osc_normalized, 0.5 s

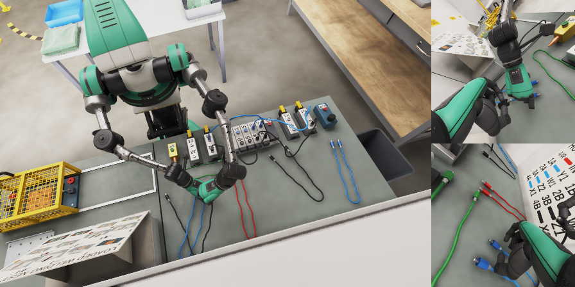R 638 145 26, 23 -11 -97, 42 91 0, 15, tips 17 25 107, 17 69 108, 7 43 74, -10 40 66, -22 40 58. L 679 186 150, 14 0 -99, 3 100 0, 3, tips 18 -34 106, 19 -58 107, 7 -45 63, -10 -43 56, -22 -42 51. Base. Camera 888 234 992, -46 3 -89, 25 96 -9

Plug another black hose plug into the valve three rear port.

[-0.164, -0.424, 0.086, -0.012, -0.002, 0.439, 0.14, -0.018, -0.073, 0.076, -0.009, 0.073, 0.081, 0.000, 0.000, 0.000, 0.000, 0.000, 0.000, 0.005, -0.009, 0.010, 0.000, 0.000, 0.000, 0.000, 0.000, 0.000, 1.00, 0.000, 0.000, 0.000, 0.000, 0.000, 0.000, 0.000, 0.000, 0.000, 0.000, 0.000, 0.000, 0.000, 0.000, 0.000, 0.000, 0.000, 0.000]
